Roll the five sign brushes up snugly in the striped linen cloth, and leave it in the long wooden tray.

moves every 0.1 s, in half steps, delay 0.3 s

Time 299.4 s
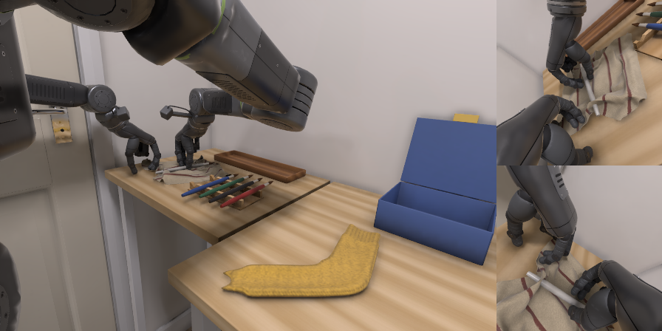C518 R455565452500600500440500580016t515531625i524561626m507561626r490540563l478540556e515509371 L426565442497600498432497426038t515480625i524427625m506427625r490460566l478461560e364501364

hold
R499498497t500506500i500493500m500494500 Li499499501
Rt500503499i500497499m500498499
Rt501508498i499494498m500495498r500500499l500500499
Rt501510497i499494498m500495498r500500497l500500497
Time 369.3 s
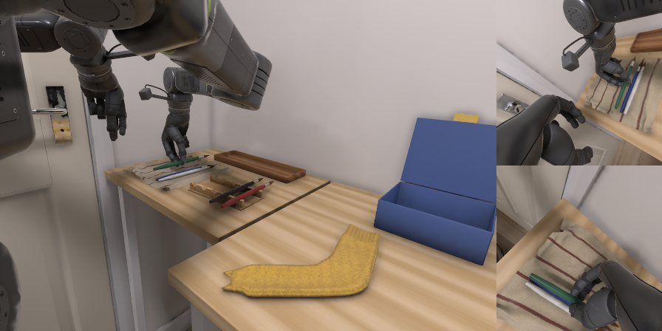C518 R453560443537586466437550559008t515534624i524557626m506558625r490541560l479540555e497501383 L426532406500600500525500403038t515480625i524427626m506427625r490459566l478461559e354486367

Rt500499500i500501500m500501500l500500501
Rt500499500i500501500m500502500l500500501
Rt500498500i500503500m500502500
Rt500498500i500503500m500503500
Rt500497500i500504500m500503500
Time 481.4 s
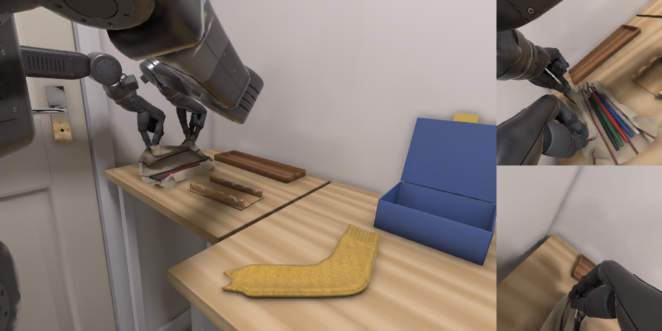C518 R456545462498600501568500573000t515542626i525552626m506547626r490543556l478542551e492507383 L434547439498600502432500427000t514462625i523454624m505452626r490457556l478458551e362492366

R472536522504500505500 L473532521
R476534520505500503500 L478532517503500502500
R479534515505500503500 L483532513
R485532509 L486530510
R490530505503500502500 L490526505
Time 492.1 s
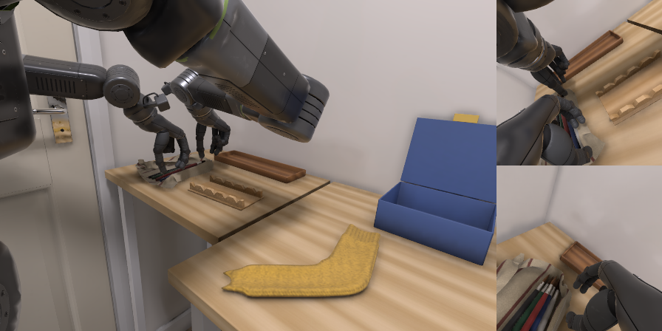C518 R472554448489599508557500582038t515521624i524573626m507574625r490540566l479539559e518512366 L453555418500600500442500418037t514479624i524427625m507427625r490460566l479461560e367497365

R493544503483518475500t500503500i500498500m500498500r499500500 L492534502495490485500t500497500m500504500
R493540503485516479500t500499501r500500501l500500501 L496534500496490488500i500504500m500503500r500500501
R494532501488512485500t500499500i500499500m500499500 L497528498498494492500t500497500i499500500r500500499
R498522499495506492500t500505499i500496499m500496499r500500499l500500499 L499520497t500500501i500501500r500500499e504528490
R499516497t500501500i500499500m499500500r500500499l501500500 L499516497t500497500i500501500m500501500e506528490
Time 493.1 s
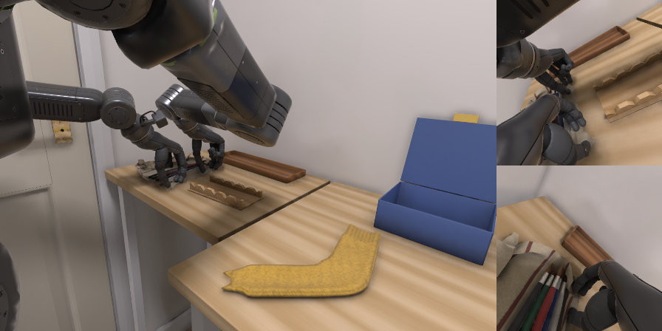C518 R472566448507600495568499573025t515528624i524566625m506568624r490540565l479539559e505516373 L453566418510599497449503414020t515469624i523434625m506434624r490460565l479461559e366507362

Rt500499501l501501498
Rt499496502i501501501m500500501r500500497l501501498 Lt499507501
Rt499495502m500501501r500501497l500500498 Lt499507502m500496502
Rt499495501m500501501r500501499 Lt499507502
Rt500496501r500501501l500500501 Lt499507501m500496502
Rr500501502 Lt499507501
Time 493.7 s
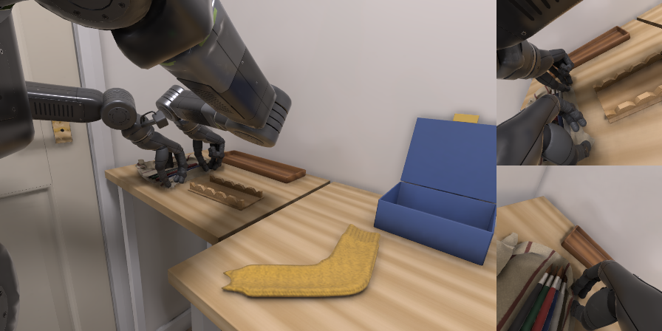C518 R473566449507600496568498573010t516538622i523561624m506563623r490540560l479540555e505516373 L453566418510599497449503414023t515471624i524433626m506434624r490460566l479461560e366507362

Rt500497501i500502501r500500503l500499503 Lt499507501
Rm500501501
Rr500499503l500499502 Lm500496502
Rt500497501
Rl501500501
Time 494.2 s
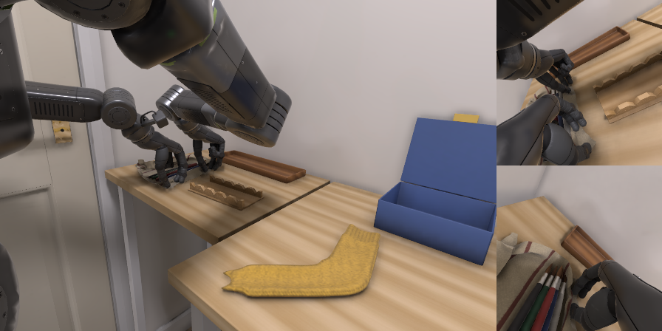C518 R473566449507600496568498573014t515534623i523561624m506564624r490541561l479540556e505516373 L454565418510599497449503414026t515474624i524433626m506433625r490460566l479461560e367507362

R498508496498500499500l501500501 Lm500496501
Rr500500501
Rl500500501 Lt500504500
hold
R498508496497500501500 L497510498497500501500
Lt500503501
hold
Lm500498501
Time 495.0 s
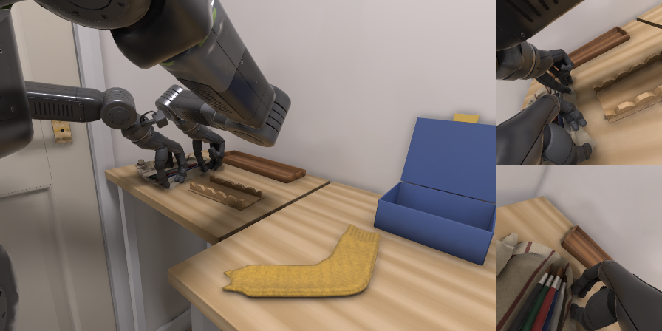C518 R472566449507600495568498573015t515533623i523561624m506565625r491540564l479539558e504516373 L453565418510599497449503414027t515475624i524433626m506432625r490460566l479461560e367507362

Rt500497501
Lt500502501m501498502
L497508498499498502500
hold
L497508498499500502500m500498501
R498508496499498502500
Lt499501500
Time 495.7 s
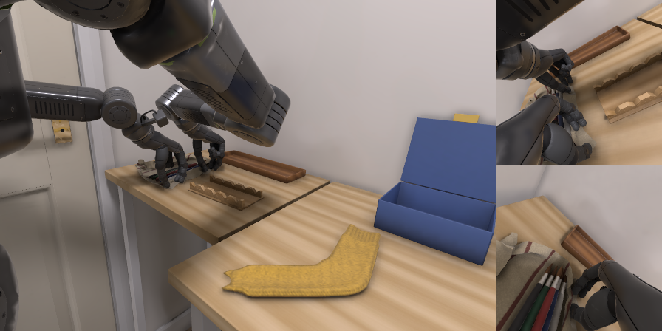C518 R472566449507600495569499573015t515534624i523561624m506565625r491540565l479539558e504516373 L453565418510599496449502414027t515475625i524433626m507432626r490460566l479461560e367507362

R498508496497500501500
R498508496497500501500 Lt499501499
hold
R496508495t500501500i500500501m500498500 Lt500494499i500507499m500505500
R494508494497500501500t501505498i500498500m500496498r499500499l500500499 L498508499t500495500
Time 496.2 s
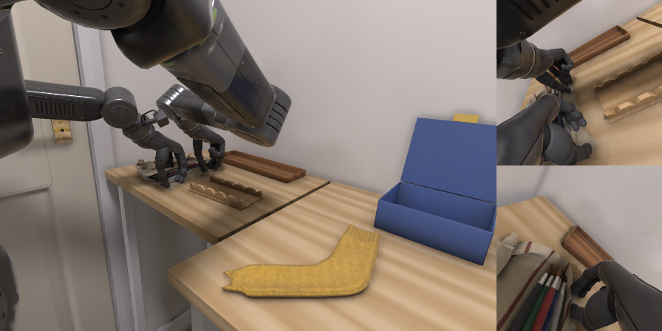C518 R473566449507600495568499573015t515533624i523561624m506565625r491540565l479539558e505516373 L453565418510599496449502414027t515475625i524433626m507432625r490460566l479461560e367507362

Rt501511497i500495499m500493498r500500497l500500497 L497508501
R494510494t501511497i500495499m500494498l501500497 L497508501t500496500i500505500m500504500
R495508492r500500497 L499508502m500504500
R494508491i500498500m500498499r500500497l501501498 Lt500496500i500504500
R494508491t500503499i500498500m500498499l500501498 L501508503t500496500i500505500m500504501
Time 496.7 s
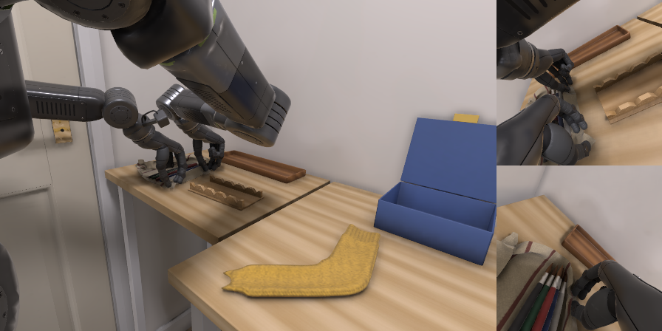C518 R472566449506600494569500573004t516540622i523558624m506559624r490540563l479539557e504516373 L454565419510599496449502414017t515471624i524440625m507437625r490460566l479461560e367507362

R493508493r500500497l500500498 L501508503t500495500i500505500m500503501
Ri500498500m500498500r500501497l500500498 L501508503t500495500i500505500m500504501
R494508494l500501498 L499508502t500495500i500505500m500504501
R494508494t501503499i500498500 L499510502t500495500i500505499m500504501
Rr499501499e502498501 Lt499495500i500505499m500504501
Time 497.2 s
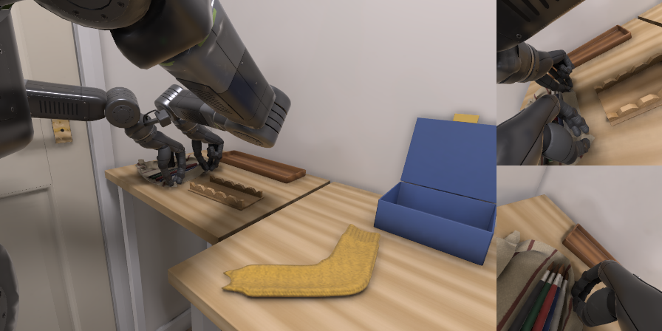C518 R472566448506600494569500573000t516545621i523555623m506556622r490540559l479540553e504516373 L454565420509599496449501414006t515466624i524447625m507444625r490460566l479461560e369507362

R494506494t501504499m500499500l500501499 L497506498t499495500m500504501
R496500495i500498500r499501499 L495502497t499493500m500504501
R495492497r500502499 L493496500t500492499m499500500
R493486500t500504499i499497500m500498500 L492490502t500491499
R491478504 L489482503t500491497i498503499m499505498
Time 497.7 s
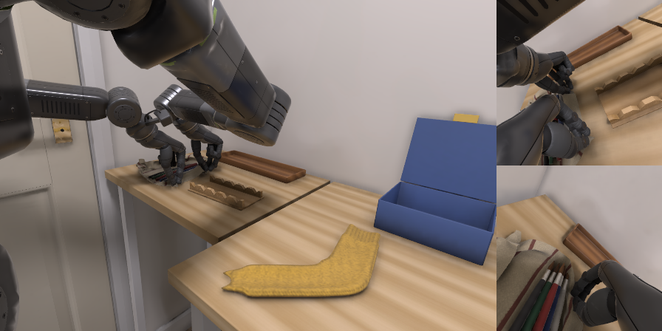C518 R471566447506600494569500573000t516545621i523554623m506555623r490542557l478541551e504516373 L455565420510599496449502414000t515462625i524452625m507449626r490460566l479461560e370507362

R490474505t500505499i499496499 L491478504t501487495i497506498m500508497r500500497l500499498
R491478504t501506498i499495498m499497499 L491480504t501481493i497509496m499512495l501500497
Rt499493503i501501501m500502502r500497507l501498506 Lr500500497l501500497
Rt499497503i501498501m500499502r500497510l501497509 Lt501486496i498506498m499509496r500500497l501499497
Rm500498502r500498509 Lt501493498i497504499m501503499r500500497l501500498
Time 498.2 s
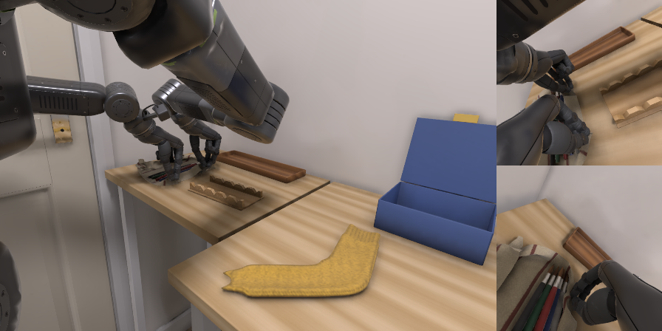C518 R470562448506600493568501573000t516545622i523554624m506554623r490543556l478542551e504514375 L453562422509599496449501414000t515459625i524452625m506450626r490460565l479461558e368505363

Rt500503501i500495500m500496501 Lt501491497i497505498m501504498r500500497l500500498
Rt500506500i500495499m500495500 Lt501489496i497507497m500505497r500500497l500500498
Ri500494499m500494500 Lt501486495m500506496l500500498
Rt501507498i499497499m500496498l500500499 Lt501484494i497507497m499507496r500499497l500499498
Rt501515495i498493498m499492496r500500497l500500498 Lt501483493m499507496l500499498
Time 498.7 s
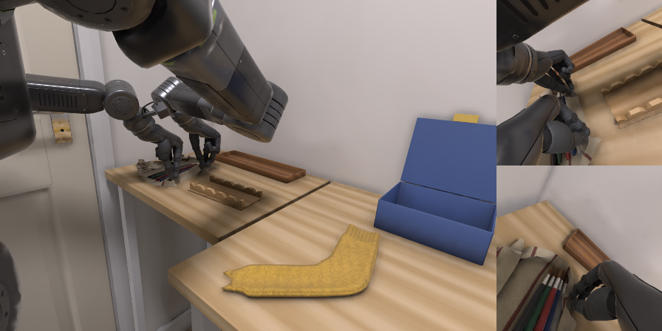C518 R469562449506600493568501573000t515542625i524552626m506552626r490540566l479539560e503514375 L453562422509599496449501414000t515457625i524452625m506453626r490460560l479461555e367505363

Rt502520493i497491497m499490495l501500497
Rm499490495r500500497 Lt502483494r499499499l500499499
Rr500500497l501501497 Ll500499499
Rt502519493i497492497m499490495r500500497 Lr499499499
Rr500500497l500500498 Lr500498499
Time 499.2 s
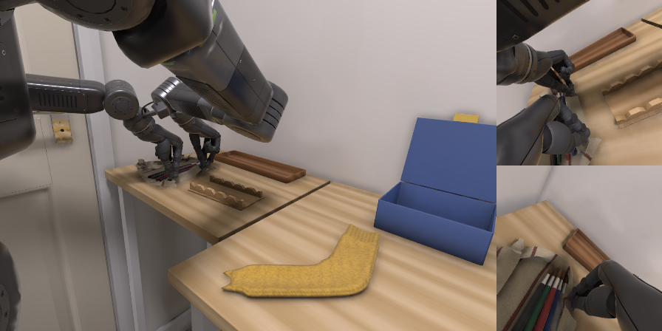C518 R469562449506600493568501573000t515544625i525548625m507550626r490540563l479539557e503514375 L453562422509599496449501414000t515457625i524453624m505454625r491459557l479459552e367505363

Rm498490495r500500497l500500498
Ri496493497l500500498
Rr500501497l500501498
Rl500501498
hold
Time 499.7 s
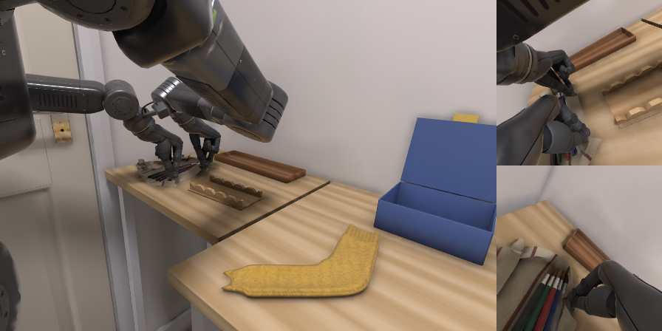C518 R469562449506600493568501573000t516543626i525547625m508549627r490540559l479539554e503514375 L453562422509599496449501414000t515457625i524453624m505454625r490457556l478458551e367505363

Rr499501499l500501499
Rl500501499
Rr500501499 L497496498
Rr500502499
hold
L499498497
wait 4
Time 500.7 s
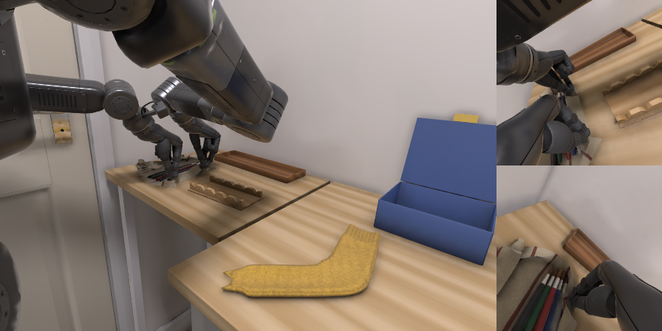C518 R469562449506600493568501573000t515544625i525548625m507549627r490543556l478541551e503514375 L452562422509599496449501414000t515457625i524453624m505454625r490457556l478458551e367505363

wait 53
R499494497t501518494i497493497m498491495 L499496497500502500500t501485495i497506498m500506497
R499492497t500505498i500504501m499501498r500498502l500499501 L499494497t501496498i501494502m501496500r500502502l500501501
R502490497t500488500i501514501m501515499r500498504l501498505 L499490497500504500500t500512500i501484502m501483501r500501504l501502506
R502490497t500480500i499521500m501521499r500498509l501498508 L499488497500506500500t500518500i500479501m500475500r500502509l501502505
R505488496t500478499i500518500m500517500r500499508 L499486497500508500500t499522500i500481499m500478500l501501507
R505486496502498501500t500484499i499513499m499512500 L499486497498508499500t500515500i499486499r500501505
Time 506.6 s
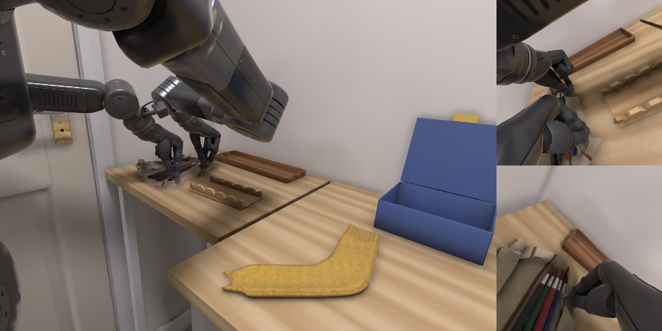C518 R469561449506600493568501573000t515544625i525551626m506551626r490542557l478541551e503514375 L453561422509599495448501415000t516456625i525449626m506451625r490458557l478459551e367505363

R505484496l500500502 L498486499498506499500t500508499i499494499l500500502
R506486494 L497486501500504500500r500500501l500500501
R507486493 L496486502
R510486492 L495486504
R510486492 L492486505
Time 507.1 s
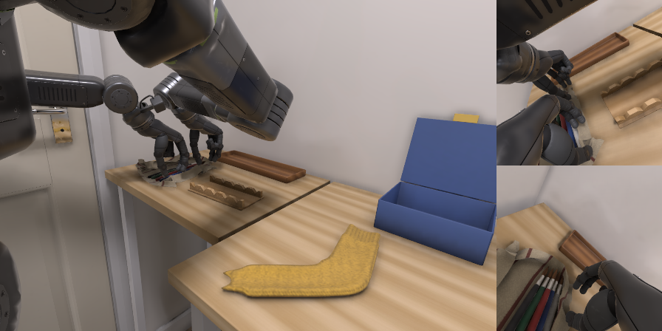C518 R471559448506600494568501574037t515521624i524572625m506573625r490541566l479539559e505513374 L453559422509599494443500418037t515479624i524427626m506427625r490460565l479461559e367503363

R510486492 L492486505
R508486491 L492488505
R507488493 L493488503
R506490494 L493490503
hold
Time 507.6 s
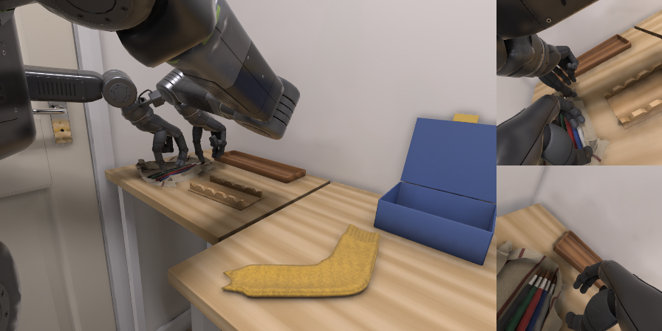C518 R473556447506600494568501574038t515520624i524573625m506574625r490541566l479539560e508512373 L452556423509599494443500418038t515479624i523427625m506427625r490459566l479461559e367502364

R502494497
R499496497
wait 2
R497502498501500498500
R494508501
R492516502499500497500
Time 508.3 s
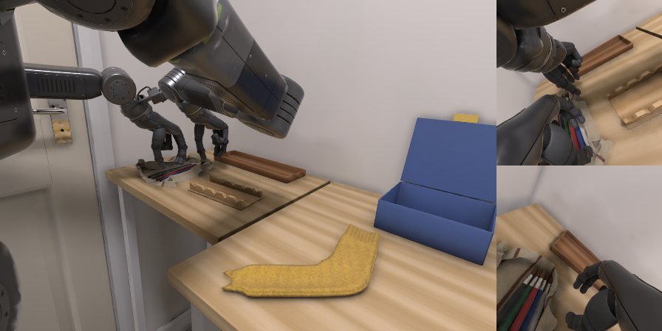C518 R475555446506600494568501574038t515520624i524573625m506574625r490541566l479539560e509512373 L451555424509599494443500418038t515479624i523427625m506427625r490459566l479461559e366501364

R491520504
R489524503499500497500
R491524504
R493522503
R497518501
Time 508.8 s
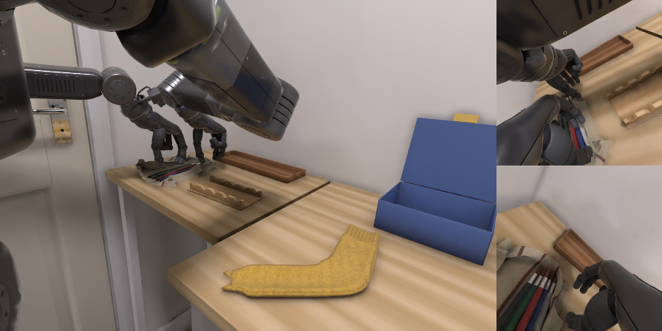C518 R473559447507600494568500574038t515520624i524573625m506574625r490541566l479539560e508513373 L451555424509599494443500418038t515479624i523427625m506427625r490459566l479461559e366501364

R499516497
R499512497
R499508497
hold
hold
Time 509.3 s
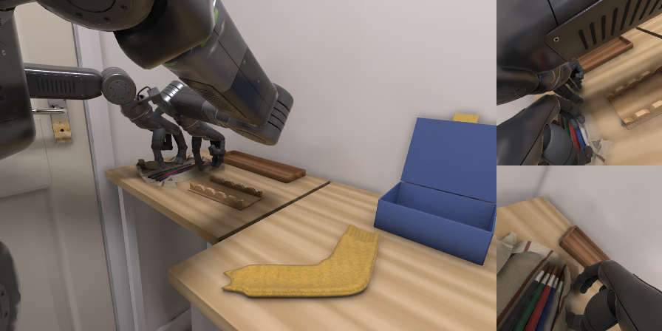C518 R473564448508600494568500573038t515520624i524573625m506574625r490541566l479539560e505515373 L451555424509599494443500418038t515479624i523427625m506427625r490459566l479461559e366501364

hold
R500496496
R503496492
R506496490
R509496489
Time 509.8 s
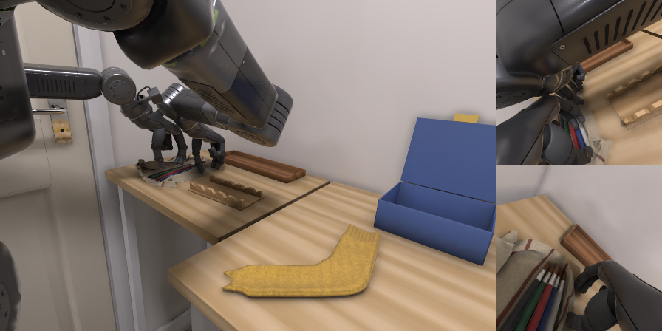C518 R473565448508600494568499573038t515520624i524573625m506574625r490541566l479539560e505516373 L451555424509599494443500418038t515479624i523427625m506427625r490459566l479461559e366501364

R510498488
R510498488
R511498486
R510496488
R509496486
